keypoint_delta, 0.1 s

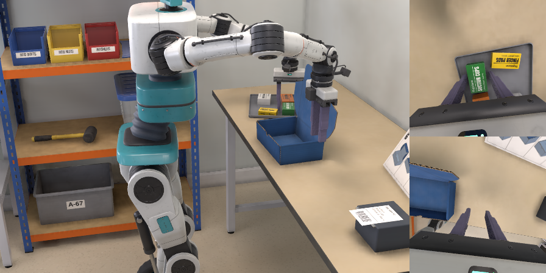R 344 706 1636, 0 100 0, 25 0 -97, 44. L 333 832 2226, 0 100 0, -99 0 13, 66. Base. Camera 857, -1 40 92, 100 2 0

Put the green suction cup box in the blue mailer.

R500500500 L501505500500500501500500501 B500500500
